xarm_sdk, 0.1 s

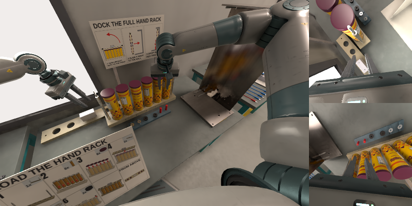R 595 -167 241, 29 -11 -95, 22 98 -5, 32. L 602 281 199, 8 -28 -96, -97 21 -14, 36. Base. Camera 133 -15 624, 66 -14 -73, -21 -98 0
right.set_servo_cartesian([595.3, -167.0, 241.1, -177.2, 17.7, 168.4])
right.set_gripper_position(215)
left.set_servo_cartesian([601.6, 280.6, 198.7, -171.5, -14.6, -104.5])
left.set_gripper_position(242)
base.move(0.0, 0.0, 0.0)

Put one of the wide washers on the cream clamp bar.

right.set_servo_cartesian([572.1, -109.3, 188.5, -177.2, 11.2, 178.4])
left.set_servo_cartesian([617.6, 306.8, 151.7, -173.6, -7.0, -128.6])
left.set_gripper_position(507)
